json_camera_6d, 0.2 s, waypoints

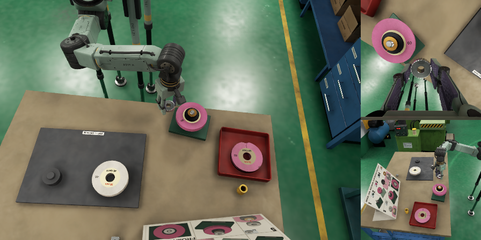R -44 -57 951, -7 48 87, -85 42 -30, 44. Camera 951, 7 -49 -87
{"arm": {"position": [-0.044, -0.057, 0.951], "rotation": [0.515, 0.768, -0.381, -0.854, 0.422, -0.304], "gripper": 0.044}}

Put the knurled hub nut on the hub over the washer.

{"arm": {"position": [-0.015, -0.056, 0.950], "rotation": [0.596, 0.719, -0.358, -0.800, 0.491, -0.344], "gripper": 0.035}}
